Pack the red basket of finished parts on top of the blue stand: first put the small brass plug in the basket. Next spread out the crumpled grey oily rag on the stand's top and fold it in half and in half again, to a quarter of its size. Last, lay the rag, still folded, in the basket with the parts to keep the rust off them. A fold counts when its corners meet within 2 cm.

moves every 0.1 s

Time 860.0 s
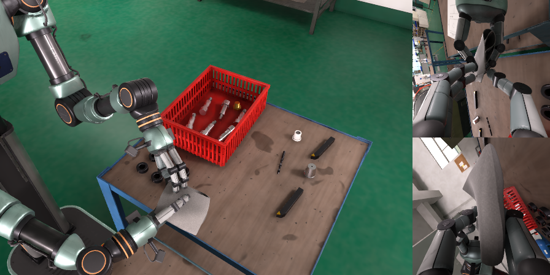C546 R487675369574499568465585539002t500489647i512509648m488507647e374648358 L484669377538568437454573551018t500518646i512483646m488483647e403670450

Lt500494500i500505500m500505500
Lt500495500i500505500m500505500
Lt500495500i500505500m500505500
Lt500494500i500505500m500505500
Li500505500m500505500
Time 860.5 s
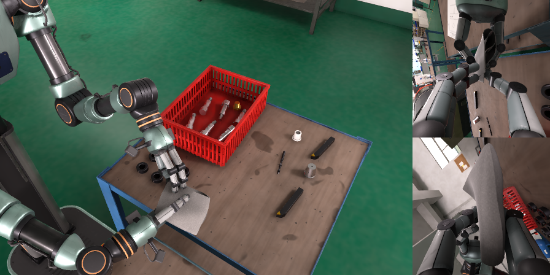C546 R487675369574499568465585539002t500489647i512509648m488507647e374648358 L484669376538568437454573551006t500512646i512489647m488489647e403670450

Lt500494500i500505500m500506500
Lt500493499i500505500m500507499
Lt500497499i500506500m500508499
Li500507499m500504498
Li500508499
Lt500490496i500506497m500508497
Lt500485493i500508495m500512495
Lt500481491i500511493m500515494
Li500512494
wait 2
Lt500484492i500510495m500512494
Lt500498497i500498499m500500498
Lt500517499i500480500m500482499
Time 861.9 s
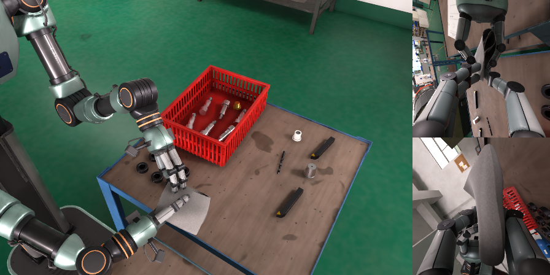C546 R487675369574500568465585539002t500489647i512509648m488507648e374648358 L484669376538568437454573551001t500510647i512493647m488491648e403670450

Lt500524499i500475500m500475499
Lt500526500i500476500m500475500
Lt500520499i500485499m500486499
Lt500509499
Lt500501500i500497500m500499500
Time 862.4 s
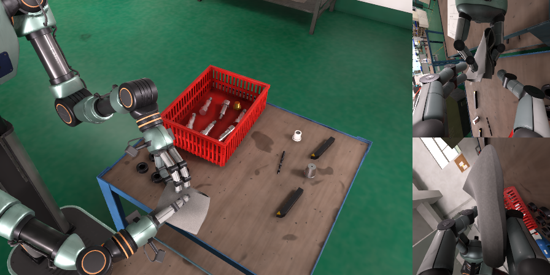C546 R487675369574499568465585539002t500489647i512509648m488507648e374648358 L484669376538568437454573551055t500538645i512467647m488466647e403670450

L498498501t500497500i500499500
L497498502
L495497504
L494497505
L494497505
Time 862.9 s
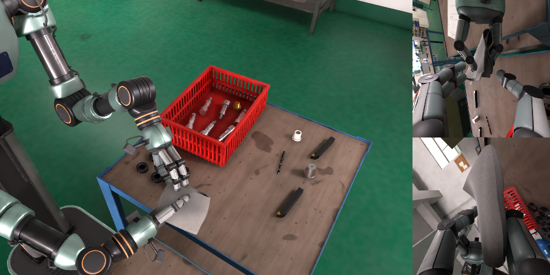C546 R487675369574499568465585539002t500489647i512509648m488507648e374648358 L482668378538568437454573551054t500536645i512465647m488465647e402670450

L495498505
L496499504
hold
hold
hold
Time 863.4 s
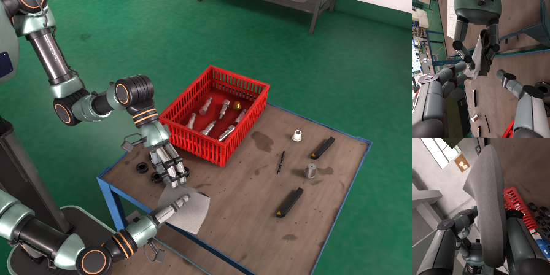C546 R487675369574499568465585539002t500489647i512509648m488507648e374648358 L481668379538568437454573551054t500536645i512465647m488465647e401671451

R498498501505500504500 L500498499
R498498501510500509500 L501498497
R498498501512500511500 L502498496
R498498501512500511500 L503498496
R498498501512500511500 L503498496
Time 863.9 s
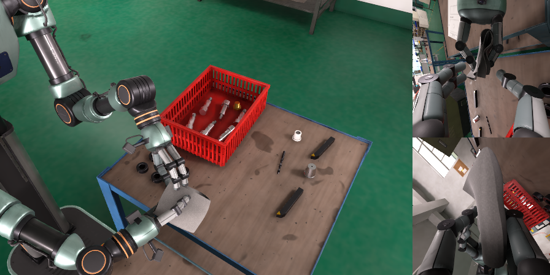C546 R487675369574499567452570553002t500489647i512509648m488507648e374648358 L483668377538568437454573551054t500536645i512465647m488465647e403670450

R498498501511500510500 L502498496
R498498501507500507500 L502498497
L501499497
hold
hold
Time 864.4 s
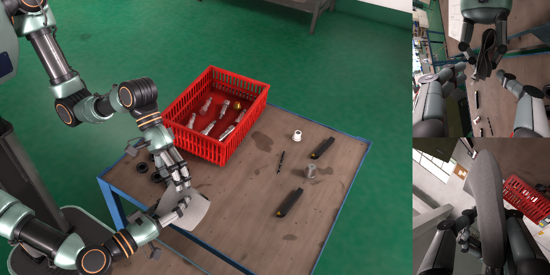C546 R487675369574500567447562558002t500489647i512509648m488507648e374648358 L484667376538568437454573551054t500536645i512465647m488465647e404669448

hold
Lt500495500i500505500m500505500
hold
Li500505500m500505500
Lt500496500i500505500m500506500
Lt500496500i500505500m500506500
Lt500496500i500505500m500506500
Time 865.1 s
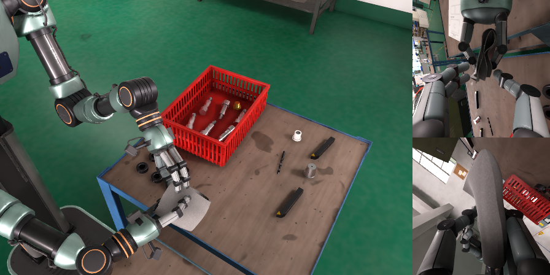C546 R487675369574500567447562558002t500489647i512509648m488507648e374648358 L484667376538568437454573551041t500530645i512472647m488473647e404669449

Lt500496500i500505500m500506500
Lt500496500i500505500m500506500
Lt500496500i500505500m500506500
Lt500496500i500505500m500506500
Lt500496500i500505500m500506500
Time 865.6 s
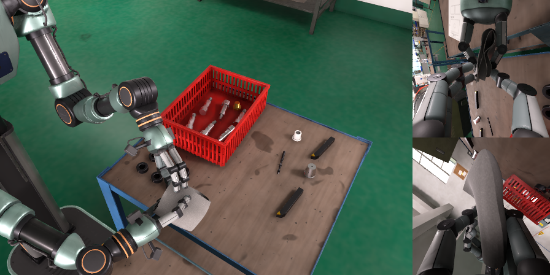C546 R487675369574500567447562558002t500489647i512509648m488507648e374648358 L484667376538568437454573551027t500524645i512479647m488481647e404669449

Lt500496500i500505500m500506500
Lt500496501i500505500m500506500
Lt500496501i500505500m500506500
Lt500495500i500505500m500506499
Lt500494500i500505500m500507499
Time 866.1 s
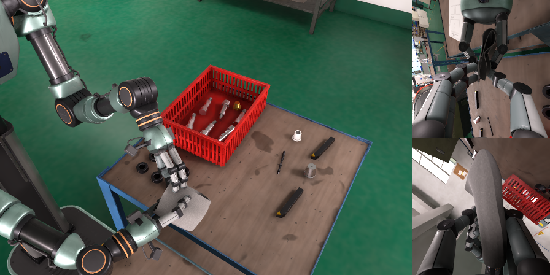C546 R487675369574500567447562558002t500489647i512509648m488508648e374648358 L484667376538568437454573551015t500519646i512485647m488487647e404669449

Lt500494500i500505500m500507499
R498498500 Lt500495500i500505500
Lt500494500i500505500m500507499
Lt500494500i500505500m500507499
Lt500494500i500506500m500503499
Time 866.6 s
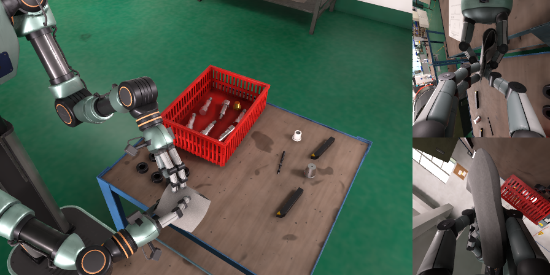C546 R487675369574500568447562558002t500489647i512509648m488509648e374648358 L484667376538568437454573551003t500511647i512491648m488491649e404669448

Lt500495499i500507499
Lt500497499i500508499
Lt500492497i500506497m500508497
Lt500487494i500509495m500512495
Lt500482492i500513494m500516494
Lt500482492i500514494
R498498501 Lt500483492
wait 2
Rt500514494i500489495m500489495
Rt500500498i500502498m500502498
Rt500485499i500516499m500516499
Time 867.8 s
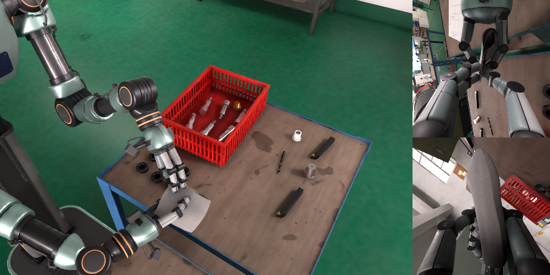C546 R487675369574500568447562558002t500489647i512509648m488509648e374648358 L484667376538568437454573551002t500510647i512492648m488491648e404669449

Rt500480499i500521499m500520499
Rt500480500i500520500m500520500
Rt500490500i500511500m500511500
Rm500504500
hold
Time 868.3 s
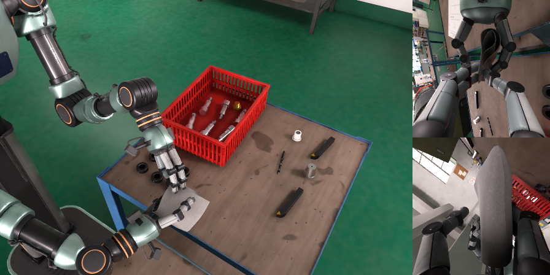C546 R487675369574500567447562558044t500469646i512530647m488531647e374648358 L484668376538568437454573551002t500510647i512492648m488492648e404669449

hold
hold
hold
hold
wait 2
R495498499 L502498502
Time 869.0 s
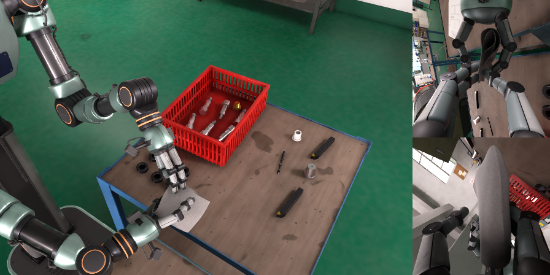C546 R487675369574500567447562558044t500469646i512530647m488531647e374648358 L484667376538568437454573551002t500510647i512492648m488492648e404669449

R491497495 L506498506
R486497490 L512497510
R482497486 L517497512
R478496482 L521497512500499500500
R476496480 L523498511501497500500
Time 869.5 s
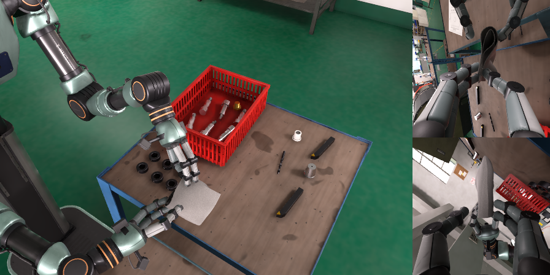C546 R480674362574500567447562558044t500469646i512530647m488531647e367655358 L492667381538568437453573550002t500510647i512492648m488492648e412668454

R474496479 L524497509502493500500
R473496478 L525498505503487499500
R474495478 L526498502503483499500
R475495478 L526500500504482499500
R477496481 L527499498504482499500
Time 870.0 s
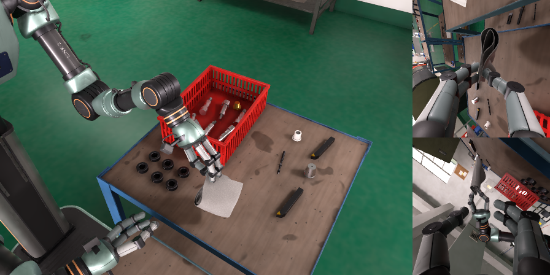C546 R467672351574500567447562558044t500469646i512530647m488531647e357662354 L507667383552571452442570541002t500510647i512492648m488492648e417664451

R481497485 L526500498504482499500
R487497490 L525500498504483499500
R494498496 L521500499504486499500
L514499500502490499500
hold
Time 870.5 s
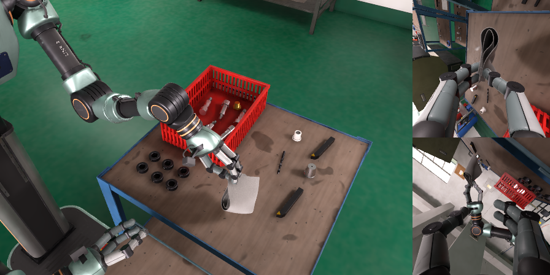C546 R463672347574500567447562558044t500469646i512530647m488531647e353663352 L517667382562572469435569531002t500510647i512491648m488492648e421657442

L500499501
hold
hold
hold
hold
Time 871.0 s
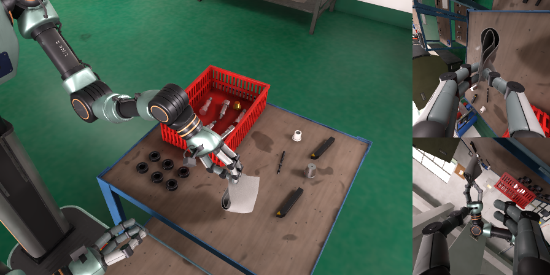C546 R463672347574500567447562558044t500469646i512530647m488531647e354663352 L518667382562572470435569530002t500510647i512491648m488492648e421657441

R500500501
R501500501
hold
hold
hold
L499510501
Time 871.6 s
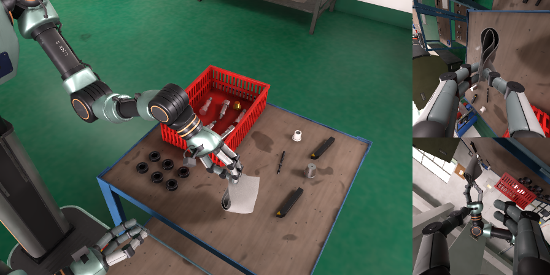C546 R464672347574500567447562558044t500469646i512530647m488531647e354663351 L518667382562572470435569530002t500510647i512491648m488492648e421657441

L499521501501500500500
L497528502501500499500
L494529503
L489528506499500499500
L486524507499500498500
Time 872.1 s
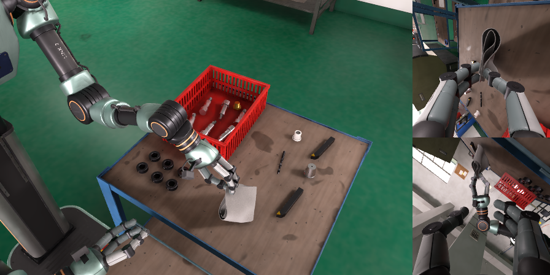C546 R464672347574500567447562558044t500469646i512530647m488531647e354663352 L516681383563572470435570531002t500510647i512491648m488492648e416662444

L484522508499500498500
L483521508499500498500
L484519507499500498500
L485519507499500498500
L486519507499500498500
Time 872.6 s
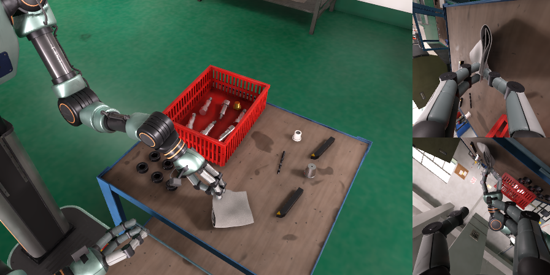C546 R464672347574500567447562558044t500469646i512530647m488531647e354663351 L509691386565569469437572530001t500510647i512491648m488492648e406669449

L487518507
L487516506499500498500
L489514506
L493509504
L497503502
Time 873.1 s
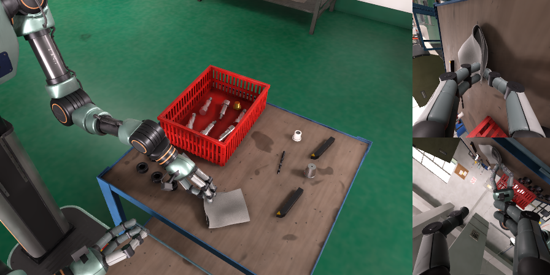C546 R464672347574500567447562558044t500469646i512530647m488531647e354663351 L503699389567567468440574529002t500511647i512491648m488492648e398672453

hold
hold
hold
hold
L500489501
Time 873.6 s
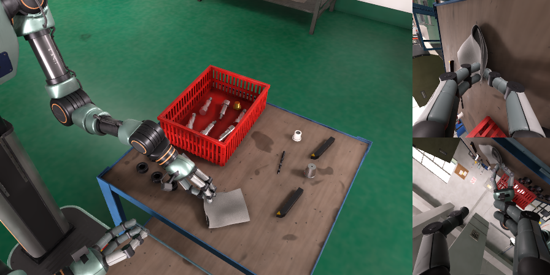C546 R464672347574500567447562558044t500469646i512530647m488531647e354663351 L503700389567567468440574529002t500511647i512491648m488492648e398672453

L502477502501498501500
L505464503501497502500
L507455504501496502500
L506452508501496502500
L505449511500495501500
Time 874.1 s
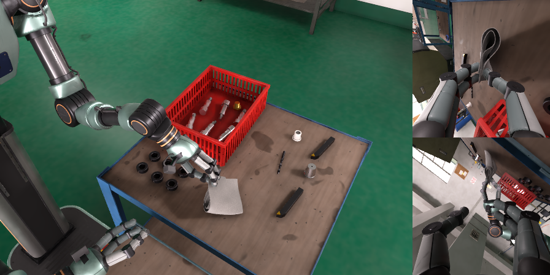C546 R464672347574500567447562558044t500469646i512530647m488531647e354663351 L506680392567569473436572526002t500511647i512491648m488492648e404669449

L504448517500492501500
L504448521500490500500
L503450525500489500500
L502452528500490500500
L502456532500489500500
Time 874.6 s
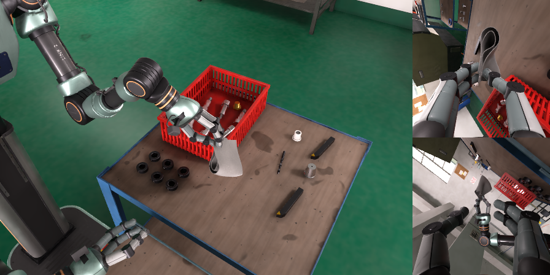C546 R464672347574500567447562558044t500469646i512530647m488531647e354663351 L508657402570569483432572516001t500511647i512491648m488492648e413665446

L502461538500488500500
L502470545500486500500
L503480549501485500500
L503489553501484500500m500514494
L503496554500484500500
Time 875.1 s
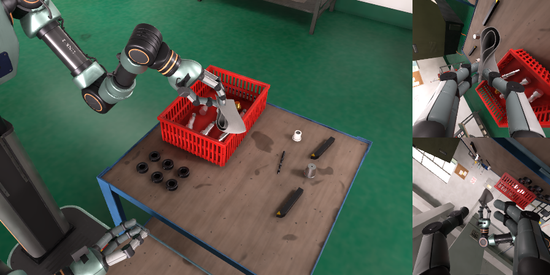C546 R464672347574500567447562558044t500469646i512530647m488531647e354663351 L509644426572569501431572499001t500511647i512491648m488492648e424662456

L503502554500484500500
L504504553500484500500
L504510550500486501500
L504516546500489502500
L505523540500491503500
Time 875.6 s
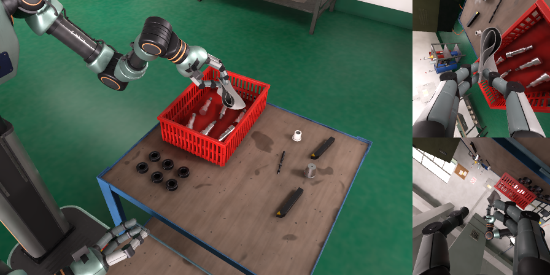C546 R464672347574500567447562558044t500469646i512530647m488531647e354663351 L512649454568571520432571481001t500511647i512491648m488493648e429661482

L505526535499493503500
L505528532499494503500
L504528530499494503500
L503523524499495502500
L502518518499496502500
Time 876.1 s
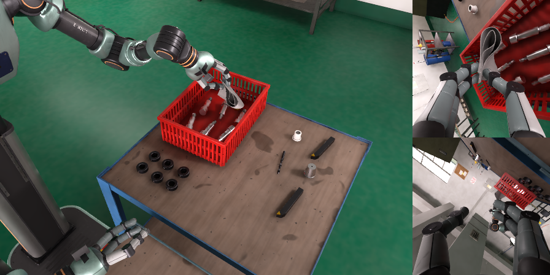C546 R464672348574500567447562558044t500469646i512530647m488531647e354663351 L515663469562574525431567473001t500511647i512491648m488493648e428657503

L501509510
hold
hold
hold
hold
hold
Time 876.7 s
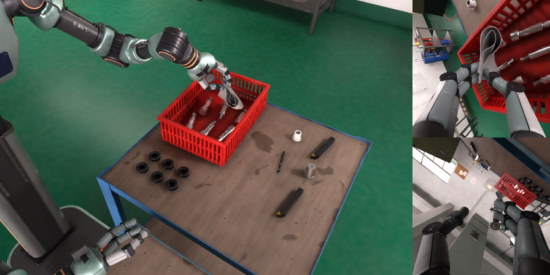C546 R464672347574500567447562558044t500469646i512530647m488531647e354663351 L515665471561575526431566472001t500511647i512491648m488493648e427656506

L498498500
hold
hold
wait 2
L500509501500500499500
L501519502
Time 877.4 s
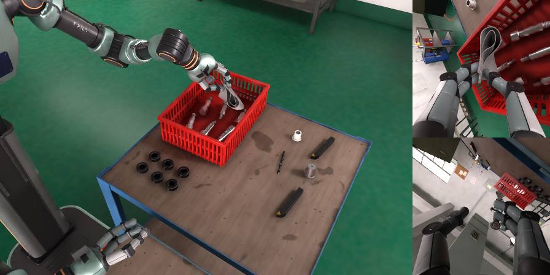C546 R464672347574500567447562558044t500469646i512530647m488531647e354663351 L515666471562574525431567472001t500511647i512491648m488493648e427656506

L500526502
L497525501
L492524499499500502500
L488522497498499503500
L485519496498499504500
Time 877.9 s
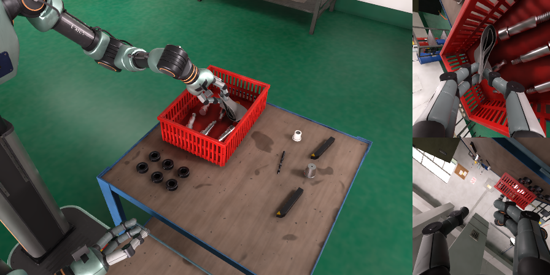C546 R464672347574500567447562558044t500469646i512530647m488531647e354663351 L513680471559576525430564470001t500511647i512491648m488493648e421660506

L484519495499500504500
L485517496499500504500
L486517496498500503500
L488515497498499503500
L489514497499499503500
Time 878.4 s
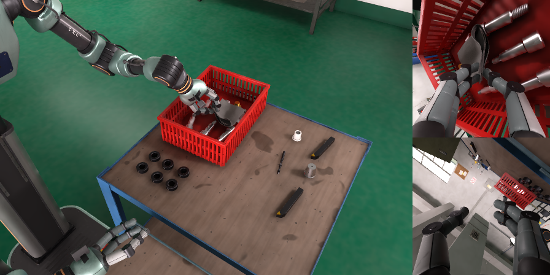C546 R464672347574500567447562558044t500469646i512530647m488531647e354663351 L507689469555580523426560468001t500511647i512491648m488493648e416664505

L489515497499500503500
L490515497499500503500
L491513497499500503500
L491512498
L493508499499500501500m500513494
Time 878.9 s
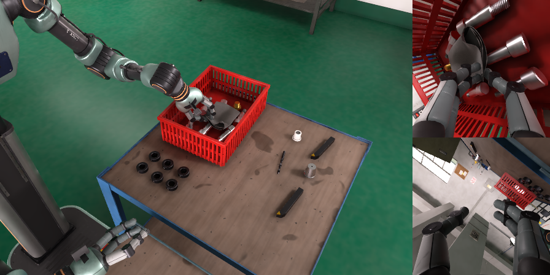C546 R464672347574500567447562558044t500469646i512530647m488531647e354663351 L502696467551583522424556467002t500512648i512492648m488493648e412666503

L496504500
R499499500
hold
Li500514494
hold
